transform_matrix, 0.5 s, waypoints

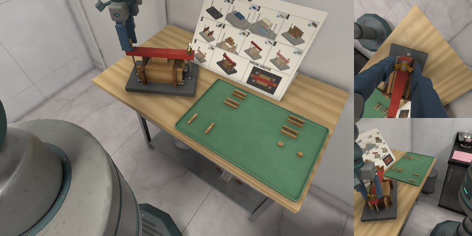R 595 173 966, -1 -1 -100, 96 26 -1, 42. Camera 47 -293 1412, 53 29 -80, 43 -90 -5
matrix: -0.263 0.965 -0.006 0.595 0.965 0.263 -0.006 0.173 -0.004 -0.007 -1.000 0.966; gripper: 0.042

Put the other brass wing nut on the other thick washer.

matrix: -0.267 0.964 -0.006 0.595 0.964 0.267 -0.006 0.173 -0.004 -0.008 -1.000 0.966; gripper: 0.057
